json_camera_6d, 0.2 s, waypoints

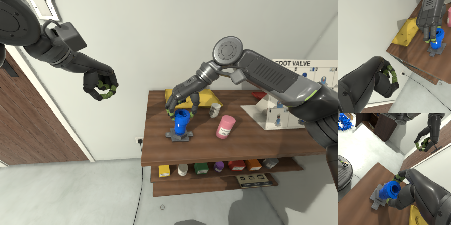R 46 9 402, -4 79 61, -99 5 -12, 50, tips 16 14 124, 24 79 125, 6 79 125, -10 43 56, -22 42 50. L -189 -43 349, -4 79 61, -38 55 -74, 0, tips 17 -40 106, 19 -51 107, 7 -44 67, -10 -42 59, -21 -41 54. Base. Head -8 22. Camera 1200, 4 -79 -61
{"right": {"position": [0.046, 0.009, 0.402], "rotation": [0.125, 0.611, -0.782, -0.991, 0.046, -0.123], "gripper": 0.050, "thumb": [0.016, 0.014, 0.124], "index": [0.024, 0.079, 0.125], "middle": [0.006, 0.079, 0.125], "ring": [-0.010, 0.043, 0.056], "little": [-0.022, 0.042, 0.050]}, "left": {"position": [-0.189, -0.043, 0.349], "rotation": [0.923, 0.262, -0.280, -0.382, 0.554, -0.740], "gripper": 0.000, "thumb": [0.017, -0.040, 0.106], "index": [0.019, -0.051, 0.107], "middle": [0.007, -0.044, 0.067], "ring": [-0.010, -0.042, 0.059], "little": [-0.021, -0.041, 0.054]}, "base": [0.000, 0.000, 0.000], "head": [-0.132, 0.386]}

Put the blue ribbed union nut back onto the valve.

{"right": {"position": [0.047, 0.012, 0.405], "rotation": [0.112, 0.611, -0.784, -0.993, 0.040, -0.110], "gripper": 0.035, "thumb": [0.016, 0.038, 0.120], "index": [0.023, 0.066, 0.123], "middle": [0.006, 0.068, 0.122], "ring": [-0.011, 0.043, 0.056], "little": [-0.021, 0.040, 0.052]}, "left": {"position": [-0.189, -0.043, 0.348], "rotation": [0.926, 0.258, -0.276, -0.376, 0.552, -0.744], "gripper": 0.000, "thumb": [0.017, -0.043, 0.104], "index": [0.019, -0.048, 0.106], "middle": [0.007, -0.044, 0.067], "ring": [-0.010, -0.041, 0.060], "little": [-0.021, -0.040, 0.054]}, "base": [0.000, 0.000, 0.000], "head": [-0.132, 0.386]}
